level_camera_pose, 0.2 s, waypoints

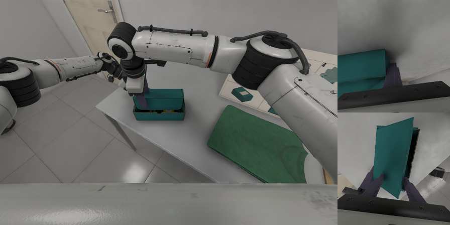R -105 372 348, 0 98 22, 0 22 -98, 70. L -103 453 467, 71 71 0, 0 0 100, 0. Base. Head 0 54. Camera 491, 0 81 58, 100 0 0
R474593337500598522500522402070 L474613367571571500500500600000 B500500500 E500500

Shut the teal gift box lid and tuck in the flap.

R474596334500597522500522403070 E499500
